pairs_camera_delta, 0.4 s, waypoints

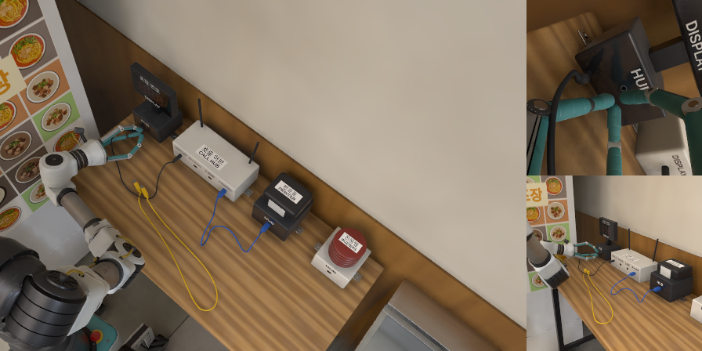R -401 -133 1547, 66 -40 64, 74 16 -65, 6, tips 0 -7 200, 12 7 199, -6 4 199. Base. Camera 1335, 10 -50 -86

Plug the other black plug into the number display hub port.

position x=-53 y=+69 z=-48 rotation rx=-16.1 ry=-21.4 rz=-4.4 grip=-1 thumb thumb_x=+0 thumb_y=+0 thumb_z=+0 index index_x=+0 index_y=+0 index_z=+0 middle middle_x=+1 middle_y=-1 middle_z=+0 | base forward=+0 left=+0 turn_left=+0.0
